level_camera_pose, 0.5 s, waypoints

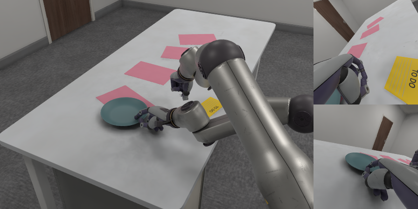R -42 711 844, -42 91 8, -36 -25 90, 0, tips 36 86 104, 29 124 133, 5 28 84, -11 25 77. L 97 657 980, 1 100 0, 29 0 -96, 0, tips 17 -45 112, 23 -54 113, 6 -32 78, -11 -28 71. Camera 704, 0 57 82, 100 1 0
R490678461458591508464475590000t500500500i500500500m500500500r500500500 L524664495501600500529500404000t500500500i500500500m500500500r500500500

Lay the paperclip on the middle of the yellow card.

R490678461458591508464476590000i500499500 L549671496500600499509499400000t503488493i499510491
